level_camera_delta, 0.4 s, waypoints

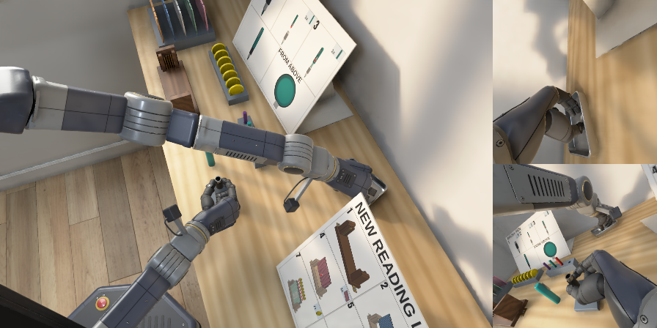R -113 815 468, -13 34 93, 99 0 14, 2, tips 16 34 124, 16 58 125, 6 45 62, -10 43 56, -22 42 51. L 204 864 475, 28 85 45, -85 0 52, 18, tips 15 -30 124, 23 -63 124, 6 -63 126, -10 -41 62, -21 -39 57. Base. Camera 1666, -5 84 54, 100 6 0

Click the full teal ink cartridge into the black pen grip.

R500502499500500500498t501531486i506471485m500500500r500500499l500500499 L500483501500498501509t500503500i501492501m500497500r500500502l500500502 B500500500
